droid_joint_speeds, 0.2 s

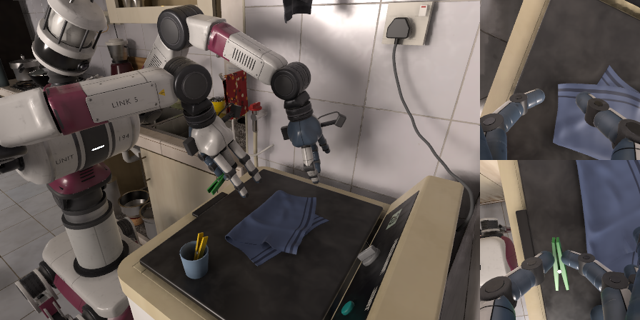R joints 130 8 85 76 -61 -77 72, 589 94 121, 3 31 -95, 100 -8 0, 6, tips 0 -15 144, 23 82 144, 0 9 146, -23 80 144. L joints 157 -3 -7 76 2 -47 106, 732 281 83, 29 10 -95, 33 -95 0, 33, tips 0 27 145, 23 -100 131, 0 -24 147, -23 -100 131. Torso joints 127. Camera 988 -352 459, -55 70 -46, 80 60 -3

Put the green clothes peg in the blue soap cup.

[-0.09, 0.76, 0.11, 0.52, 0.07, 0.48, -0.09, 1.00, 0.000, 0.000, 0.000, 0.000, -0.005, 0.000, 0.000, 0.000, 0.000, 0.000, -0.007, 0.003, 0.02, 0.00, 0.00, 0.02, 0.00, 0.01, 0.00, 0.74, 0.000, 0.000, 0.000, 0.000, 0.000, 0.000, 0.000, 0.000, 0.000, 0.000, 0.000, 0.000, 0.000]
